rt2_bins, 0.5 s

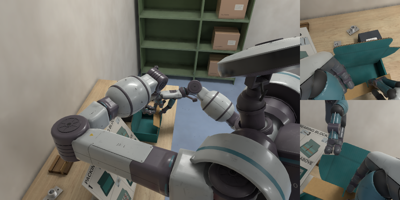R 616 -270 137, 27 51 -82, 68 50 54, 8, tips 21 37 153, 24 76 155, 9 55 81. L 574 -196 233, -19 -55 -82, -68 -52 51, 28, tips 21 -34 153, 29 -83 154, 5 -82 155. Base. Camera 8 563 1018, 49 -62 -61, -79 -62 -1

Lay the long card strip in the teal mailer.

0 106 115 152 171 72 125 255 128 128 128 128 128 128 128 128 128 128 128 128 128 128 128 194 128 128 128 128 128 128 128 128 128 128 128 128
